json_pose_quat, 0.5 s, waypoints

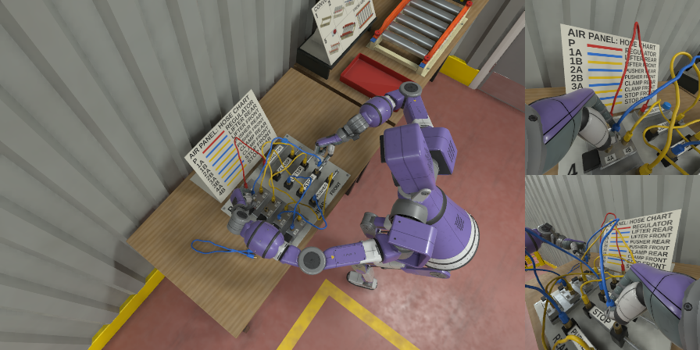R 446 -78 954, -4 70 -71, 99 12 7, 2, tips 15 35 124, 16 58 124, 7 45 63, -10 43 56. L 657 163 953, -33 -61 -72, -91 39 9, 2, tips 16 -35 123, 16 -59 125, 7 -46 63, -11 -43 56. Base. Camera 362 674 2370, 18 -39 -90, -92 -39 -2
{"right": {"position": [0.446, -0.078, 0.954], "rotation": [0.264, -0.601, -0.702, -0.276], "gripper": 0.002, "thumb": [0.015, 0.035, 0.124], "index": [0.016, 0.058, 0.124], "middle": [0.007, 0.045, 0.063], "ring": [-0.010, 0.043, 0.056]}, "left": {"position": [0.657, 0.163, 0.953], "rotation": [0.333, 0.524, -0.766, 0.169], "gripper": 0.002, "thumb": [0.016, -0.035, 0.123], "index": [0.016, -0.059, 0.125], "middle": [0.007, -0.046, 0.063], "ring": [-0.011, -0.043, 0.056]}, "base": [0.000, 0.000, 0.000]}

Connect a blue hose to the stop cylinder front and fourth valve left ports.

{"right": {"position": [0.447, -0.079, 0.932], "rotation": [0.263, -0.602, -0.702, -0.276], "gripper": 0.000, "thumb": [0.020, 0.060, 0.114], "index": [0.020, 0.034, 0.114]}, "left": {"position": [0.657, 0.163, 0.932], "rotation": [0.332, 0.524, -0.766, 0.170], "gripper": 0.000, "thumb": [0.018, -0.048, 0.119], "index": [0.018, -0.044, 0.120], "ring": [-0.011, -0.044, 0.055]}}
